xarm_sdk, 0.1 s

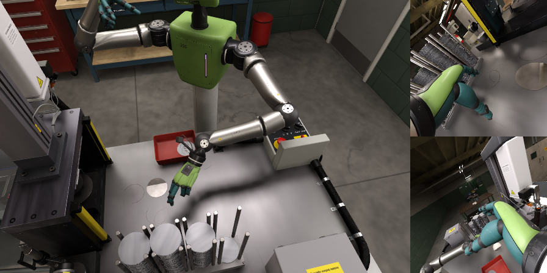R 371 -115 1489, 16 93 -34, 97 -9 21, 96, tips 15 -12 123, 21 106 124, 4 106 125, -13 107 122, -28 104 102. L 657 217 984, 29 2 -96, -95 16 -28, 96, tips 15 12 123, 24 -104 125, 7 -106 125, -10 -40 66, -21 -39 59. Camera 1030 514 1899, -57 -28 -77, -44 90 -1
right.set_servo_cartesian([371.0, -114.7, 1489.2, 148.7, -66.7, 113.6])
right.set_gripper_position(850)
right.move_thumb(14.9, -12.0, 123.1)
right.move_index(21.1, 105.6, 124.2)
right.move_middle(3.9, 106.3, 125.3)
right.move_ring(-12.6, 106.7, 121.6)
right.move_little(-28.2, 104.3, 102.2)
left.set_servo_cartesian([657.1, 216.8, 984.2, -163.7, 3.6, -98.8])
left.set_gripper_position(850)
left.move_thumb(15.0, 12.5, 122.6)
left.move_index(23.9, -104.0, 124.9)
left.move_middle(6.7, -106.4, 125.5)
left.move_ring(-9.9, -40.1, 65.8)
left.move_little(-21.4, -39.2, 59.3)

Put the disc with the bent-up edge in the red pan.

right.set_servo_cartesian([371.0, -115.1, 1489.1, 148.7, -66.8, 113.6])
left.set_servo_cartesian([655.7, 189.5, 979.2, -167.0, 3.6, -107.1])
left.set_gripper_position(848)
left.move_thumb(15.1, 13.1, 122.7)
left.move_index(24.0, -105.5, 124.4)
left.move_middle(6.6, -106.6, 125.5)
left.move_ring(-9.9, -40.2, 65.6)
left.move_little(-20.8, -39.5, 58.4)
